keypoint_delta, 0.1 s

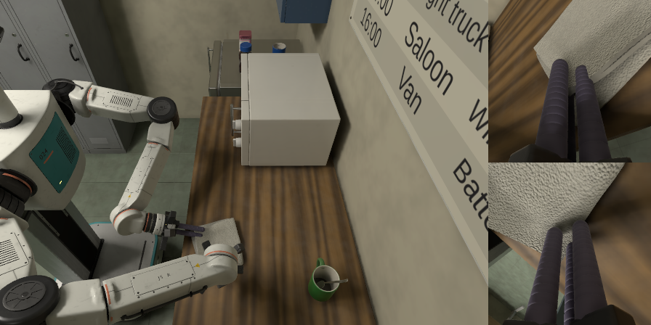R -96 962 382, -16 93 32, 98 18 -2, 15. L -147 946 510, 91 40 4, -16 45 -88, 11. Camera 1842, 0 75 66, 100 0 0

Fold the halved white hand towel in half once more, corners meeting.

R500503500503500500494499500 L500500500500498505499503495
